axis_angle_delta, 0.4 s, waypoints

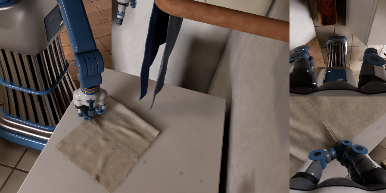R 536 -459 882, 0 0 -100, -93 -36 0, 0, tips 0 -6 111, 17 5 114, -18 7 114. L 515 -41 1023, 0 0 -100, 0 -100 0, 115, tips 0 72 116, 15 -71 117, -15 -71 117. Camera 787 -1014 1636, -10 67 -74, 96 25 10

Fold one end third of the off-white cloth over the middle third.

right position: 0.0 0.0 0.1; gripper: 4.3; thumb: 0.0 -3.0 0.4; index: -0.1 2.9 0.3; middle: 0.3 2.6 0.3
left position: 0.0 0.0 0.0
